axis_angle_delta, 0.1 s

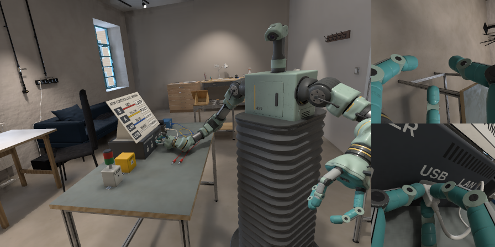R 371 -682 46, 28 -96 -7, -96 -28 4, 13, tips 0 -21 146, 11 -2 144, -11 -2 144. L 465 422 188, 78 -14 -62, 61 -11 79, 46, tips 0 31 147, 26 -15 146, -27 -15 146. Base. Camera 950 618 546, -51 -82 -27, -83 55 -9

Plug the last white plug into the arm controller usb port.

right position: -0.3 0.0 0.0; rotation: -0.09 0.04 -0.99 0.3; gripper: 1.6; thumb: 0.0 0.3 -0.1; index: -2.2 -0.5 -1.3; middle: 2.6 -0.5 -1.6
left position: 0.1 0.0 0.0; thumb: 0.0 0.0 0.0; index: -0.1 0.0 0.0; middle: 0.0 0.0 0.0
base: 0.0 0.0 0.0
